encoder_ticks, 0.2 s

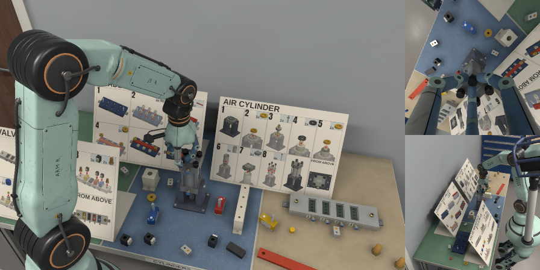R joints 27 6 118 4 50 -36, 342 -174 220, -1 0 -100, 99 12 -1, 18, tips 0 -17 146, 15 9 146, -15 8 146. Torso joints 283. Base. Camera -355 -417 979, 72 18 -67, 25 -97 0
2354,2114,3387,2093,2621,1635,18,0,-17,146,15,9,146,-15,8,146,283,0,0,2048

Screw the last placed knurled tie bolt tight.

2356,2114,3388,2100,2620,1320,18,0,-16,146,14,9,146,-14,7,146,283,0,0,2048
